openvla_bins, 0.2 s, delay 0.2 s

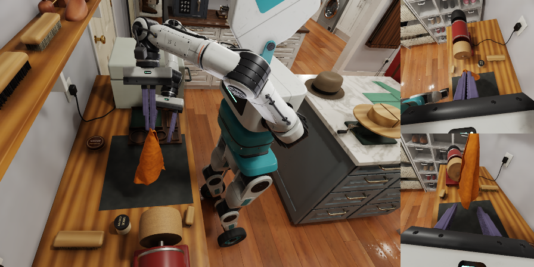R -156 19 857, -17 97 -17, -99 -17 1, 62. L -148 -23 653, -2 97 24, -98 2 -18, 2. Base. Camera 830, 11 -70 -71

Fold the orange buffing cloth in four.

125 147 126 128 128 128 123 128 128 128 128 128 128 9 128 128 128
